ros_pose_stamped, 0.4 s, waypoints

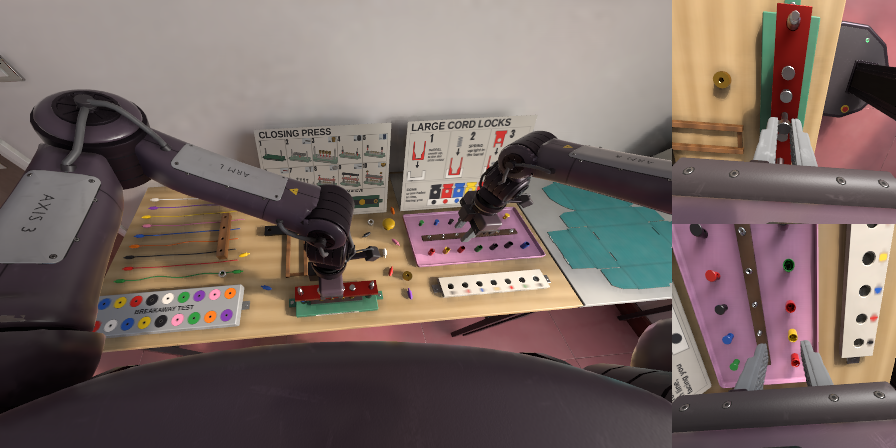R 475 -385 109, 0 0 -100, -100 -5 0, 37. L 319 4 128, 0 0 -100, -100 -6 0, 13. Base. Head -2 56. Camera 127 -4 690, 55 -1 -83, -3 -100 0
right_pose: {position: {x: 0.4749, y: -0.3850, z: 0.1087}, orientation: {x: -0.725, y: 0.689, z: 0.002, w: 0.001}}
right_gripper: {position: 0.0367}
left_pose: {position: {x: 0.3193, y: 0.0040, z: 0.1284}, orientation: {x: -0.726, y: 0.687, z: 0.001, w: 0.000}}
left_gripper: {position: 0.0135}
base: {forward: 0.0000, left: 0.0000, turn_left: 0.000}
head: {pan: -0.028, tilt: 0.981}

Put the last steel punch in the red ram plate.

right_pose: {position: {x: 0.4749, y: -0.3843, z: 0.1089}, orientation: {x: -0.730, y: 0.684, z: 0.002, w: 0.001}}
left_pose: {position: {x: 0.3184, y: 0.0033, z: 0.1190}, orientation: {x: -0.726, y: 0.688, z: -0.003, w: -0.001}}
left_gripper: {position: 0.0005}
base: {forward: -0.0005, left: 0.0006, turn_left: 0.001}
head: {pan: -0.047, tilt: 0.979}
